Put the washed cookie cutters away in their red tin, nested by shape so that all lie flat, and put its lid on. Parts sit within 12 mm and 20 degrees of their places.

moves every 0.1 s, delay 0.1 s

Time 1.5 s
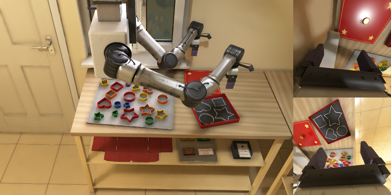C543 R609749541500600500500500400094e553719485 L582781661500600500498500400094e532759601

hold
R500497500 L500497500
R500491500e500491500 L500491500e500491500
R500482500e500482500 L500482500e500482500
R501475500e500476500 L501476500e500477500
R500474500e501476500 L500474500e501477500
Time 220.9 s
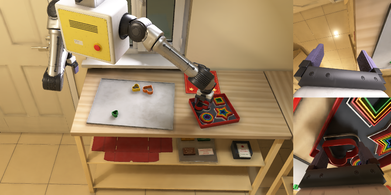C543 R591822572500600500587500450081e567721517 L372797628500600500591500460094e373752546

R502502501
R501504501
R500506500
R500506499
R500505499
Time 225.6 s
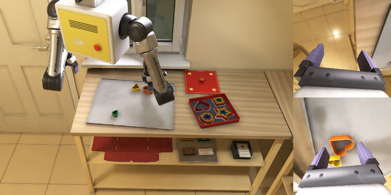C543 R505819611499600500528500404079e524763532 L372797628500600500591500460094e373752546

hold
R500500500
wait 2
R500503500
R501506500
R500508499
R500510499
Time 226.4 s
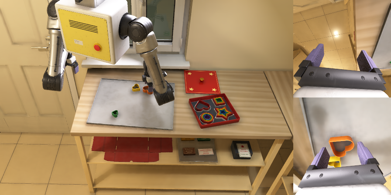C543 R506820611499600500528500404079e523763532 L372797628500600500591500460094e373752546

R500510499
R500507500
R500505500
R500504500
hold
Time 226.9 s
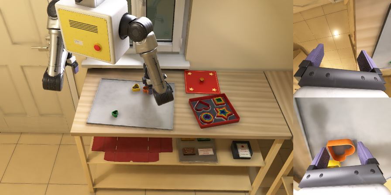C543 R506825610499600500528500404079e522763532 L372797628500600500591500460094e373752546

R501501501
R501501501501501500497
hold
R499500499500500500500
R499500499499500500497
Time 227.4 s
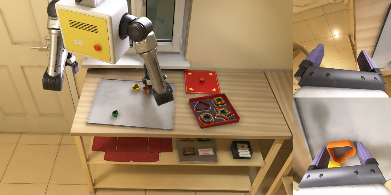C543 R506825611499600501527501404076e522764532 L372797628500600500591500460094e373752546

R500500500
R500500500500500500497
hold
R500500500500500500497
hold
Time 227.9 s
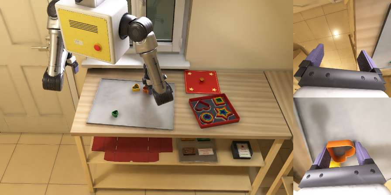C543 R506825610499600500527500404070e522764532 L372797628500600500591500460094e373752546

R500500500500500500497
R500500500
R500500500500500500497
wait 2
R500495500
R500489500e506498499
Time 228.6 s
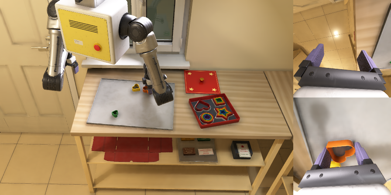C543 R506825610499600500527500404066e522764532 L372797628500600500591500460094e373752546

R501482500
R504477499500499499500
R514476494500496500500
R526479488500493500500
R539486483500491500500
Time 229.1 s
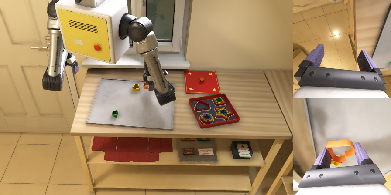C543 R508816610500600500529500404066e527762530 L372796628500600500591500460094e373752546

R544493481500489500500
R546497480500488500500
R547499480500488500500
R548500479500488500500e535466485
R547500479500488500500
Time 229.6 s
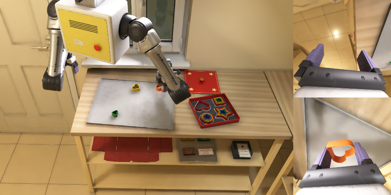C543 R531812600500600500548500412066e544748521 L372797628500600500591500460094e373752546

R547500478500488500500
R545500478500488500500
R547501478500488500500
R548501478500488500500
R548500479500488499500
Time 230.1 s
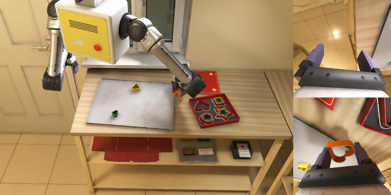C543 R555812588499600500566501425066e559730515 L372797628500600500591500460094e373752546

R546499480500488499500
R544500482500489500500
R540501483500490500500
R535502485500491500500
R531503487499493500500
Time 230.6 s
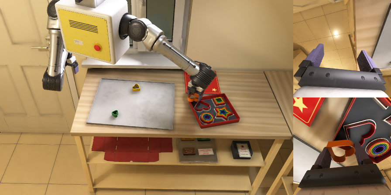C543 R580812578500600501581501441066e568716514 L372797628500600500591500460094e373752546

R526506489500494500500
R520508492500495499500
R512509494
R505509497500499500500
R501507499
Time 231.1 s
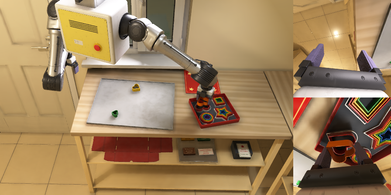C543 R592815572500600500586500449066e569715515 L372797628500600500591500460094e373752546

R500505499
hold
R500501500
hold
hold
hold
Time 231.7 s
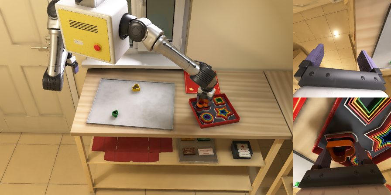C543 R592818572500600500586500450066e568717516 L372797628500600500591500460094e373752546

R500501501
R499502501
R498502502
R499502502
R499503502
R500504500
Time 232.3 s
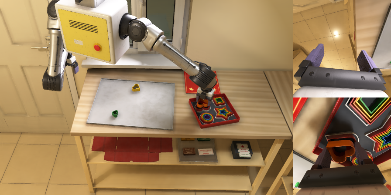C543 R592819573500600500586500449066e568718516 L372797628500600500591500460094e373752546

R500504500
R500504500
R500505500
R500505500
R500505500
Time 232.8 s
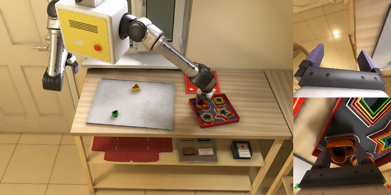C543 R592821573500600500586500449066e567721517 L372797628500600500591500460094e373752546

R500505500
R500504500
R500503500
hold
hold
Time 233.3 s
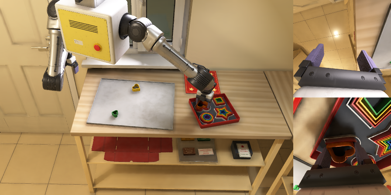C543 R592823573500600500586500450066e566723517 L372797628500600500591500460094e373752546

hold
R500500500500500500510
hold
hold
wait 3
R500497500
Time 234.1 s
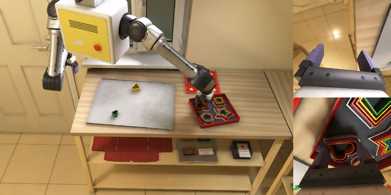C543 R592823573500600500586500449076e566723517 L372797628500600500591500460094e373752546

R500492500
R499486500
R498479500
R489479504500502500500
R476483510500505500500
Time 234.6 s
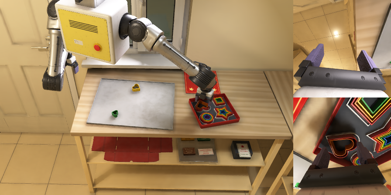C543 R591818573500600500586500450076e568717516 L372797628500600500591500460094e373752546

R463491515500508500497
R456497518500510500500
R453501519500510501500
R452501521500510501497
R453501520500511500500
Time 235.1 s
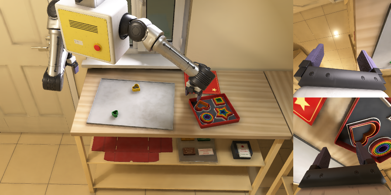C543 R572813581500600500578500438073e566719514 L372797628500600500591500460094e373752546

R454500520500511500497
R454500519500510500500
R453499519500510500496
R453499519500511500500
R453499520500511501500
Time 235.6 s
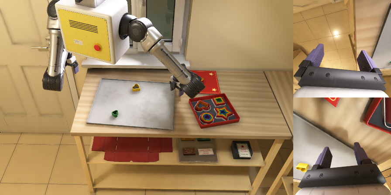C543 R547813591500600500565500424063e556735516 L372797628500600500591500460094e373752546

R453500520500510501500
R453501518500510500500
R452502518500510500500
R450502518500511500500
R451501518500511500500
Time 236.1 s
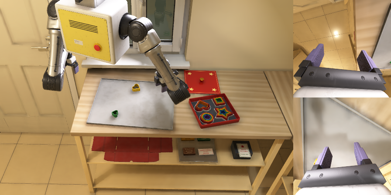C543 R522813601500600500548500412063e540752523 L372797628500600500591500460094e373752546

R452500517500510500500
R455500517500509500500
R459501518500509500500
R464502517500509500500e471514518
R468503514500507500500
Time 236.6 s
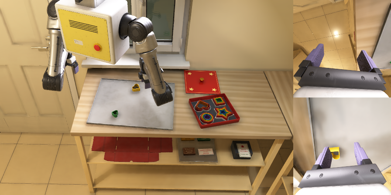C543 R498813611500600500531500405063e519765532 L372797628500600500591500460094e373752546

R474505511500506500500
R478507509501505500500
R485509507501503500500
R492509504
R497507502500501500500
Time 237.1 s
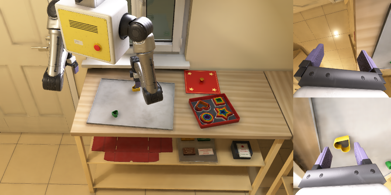C543 R484817617500600500521500402063e508769538 L372796628500600500591500460094e373752546

R499504500
R500503499
hold
hold
hold
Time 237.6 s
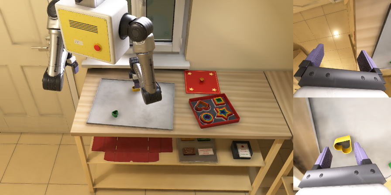C543 R484819617500600500520500402063e507769539 L372797628500600500591500460094e373752546

R500502500
R500505500
R500508500
R500510499
R501510499
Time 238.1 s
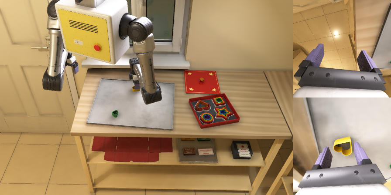C543 R484821617500600500520500402063e507769539 L372797628500600500591500460094e373752546

R500509500
R500506501
R500503501
R500502500
hold
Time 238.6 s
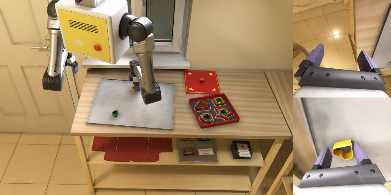C543 R484825617500600500520500402063e507769539 L372797628500600500591500460094e373752546

R500501500
R500500500500500500497
R500500500
hold
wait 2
R500500500500500500497
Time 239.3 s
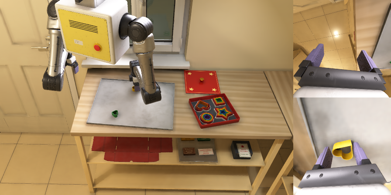C543 R484825617500600500520500402060e506769539 L372797628500600500591500460094e373752546

hold
R500500500500500500497
hold
R500500500500500500497
hold
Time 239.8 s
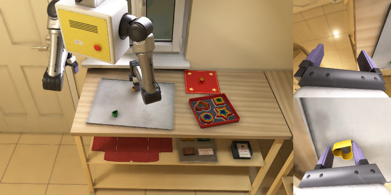C543 R484825617500600500520500402054e506769539 L372797628500600500591500460094e373752546

R500500500500500500497
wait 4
R500495500
R500488500
R501481499
R503476498500498500500e509498499
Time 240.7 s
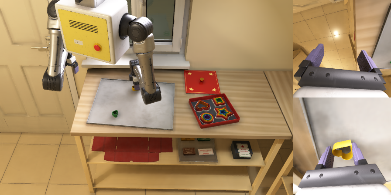C543 R484823617500600500520500402051e507769539 L372797628500600500591500460094e373752546

R511477495500492500500
R521481492500487500500
R527488489499484500500
R529494487499483500500
R529499488500482500500
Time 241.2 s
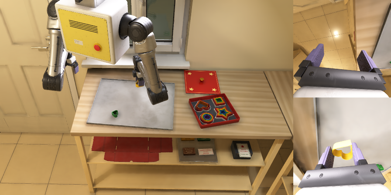C543 R491812613500600500536500407051e517766536 L372797628500600500591500460094e373752546

R528500488500481500500
R528500488500481500500
R529500488500482500500
R528500488500482500500
R528499488500482500500
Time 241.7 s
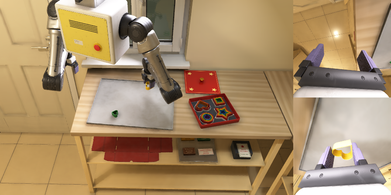C543 R507812607500600500565500424051e535758531 L372797628500600500591500460094e373752546

R528499488500482500500
R528500488500482500500
R529501488500482500500
R529500488500482500500
R530501488500482500500
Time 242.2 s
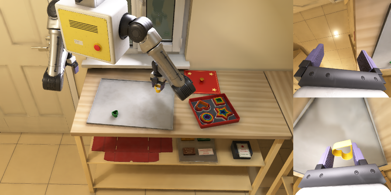C543 R522812601500600500587500450051e550746526 L372797628500600500591500460094e373752546

R530502489500482500500
R529501488500482500500
R529500488500481500500
R529500487499481500500
R529500488500482500500
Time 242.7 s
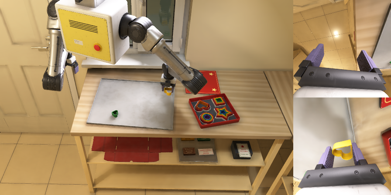C543 R537812594500600500598500483051e562733523 L372797628500600500591500460094e373752546

R528499488500482500500
R528499487500482500500
R527499488500482500500
R527499488500482500500
R528499488500482500500
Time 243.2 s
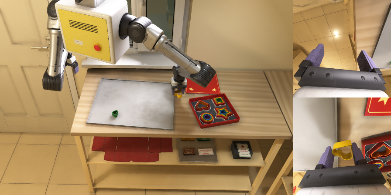C543 R552812588500600500599500517051e570720522 L372797628500600500591500460094e373752546

R529500488500482500500
R528500488500482500500
R528500488500482500500
R529500487500481499500
R528500487500481499500
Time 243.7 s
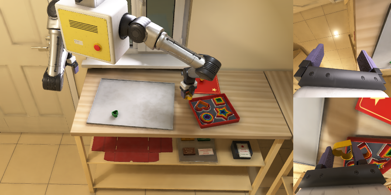C543 R567812581500600500588500548051e575710522 L372797628500600500591500460094e373752546

R526501488500483500500
R524502490500484500500
R522503491500485500500
R520504491500487500500
R518505493500489500500
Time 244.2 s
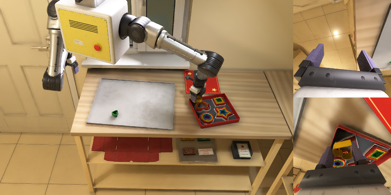C543 R581813575500600500568500573051e577704522 L372797628500600500591500460094e373752546

R515506494500491500500
R509508496500494500500
R505508498
R502506499500499500500
R501504500
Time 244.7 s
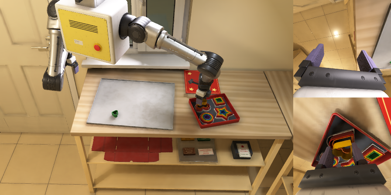C543 R587816573500600500557500582051e576706523 L372797628500600500591500460094e373752546

hold
R500501500
hold
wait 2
R500501501
R501503502
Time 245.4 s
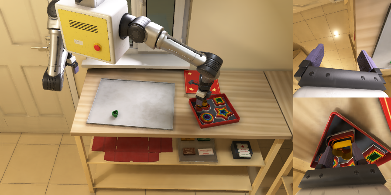C543 R588818572500600500557500582051e576707523 L372797628500600500591500460094e373752546

R502505502
R502505501
R501505500
R500505500
R500505500
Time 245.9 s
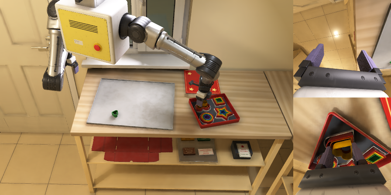C543 R588820573500600500557500582051e575710523 L372797628500600500591500460094e373752546

R500504500
R500504500
R500505500
R500505500
R500503500
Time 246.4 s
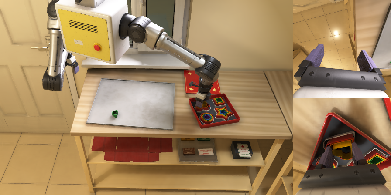C543 R588822573500600500557500582051e574712524 L372797628500600500591500460094e373752546

R500502500
hold
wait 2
R500500500500500500510
hold
hold
